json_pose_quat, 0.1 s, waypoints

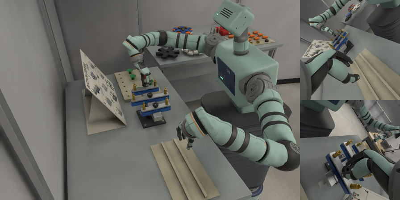R 517 -78 138, 4 -2 -100, -41 91 -3, 20, tips 13 22 106, 18 54 106, 4 54 106. L 442 356 139, 1 0 -100, -13 99 0, 36, tips 13 -15 104, 18 -64 105, 3 -63 105. Base. Camera 656 911 750, -13 -80 -58, -98 18 -3
{"right": {"position": [0.517, -0.078, 0.138], "rotation": [0.016, -0.212, 0.977, -0.013], "gripper": 0.020, "thumb": [0.013, 0.022, 0.106], "index": [0.018, 0.054, 0.106], "middle": [0.004, 0.054, 0.106]}, "left": {"position": [0.442, 0.356, 0.139], "rotation": [0.003, -0.065, 0.998, 0.000], "gripper": 0.036, "thumb": [0.013, -0.015, 0.104], "index": [0.018, -0.064, 0.105], "middle": [0.003, -0.063, 0.105]}, "base": [0.000, 0.000, 0.000]}

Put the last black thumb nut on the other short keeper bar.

{"right": {"position": [0.517, -0.078, 0.135], "gripper": 0.006, "thumb": [0.013, 0.030, 0.104], "index": [0.017, 0.051, 0.105], "middle": [0.004, 0.050, 0.104]}, "left": {"position": [0.441, 0.356, 0.140], "gripper": 0.035}, "base": [0.000, -0.001, 0.001]}
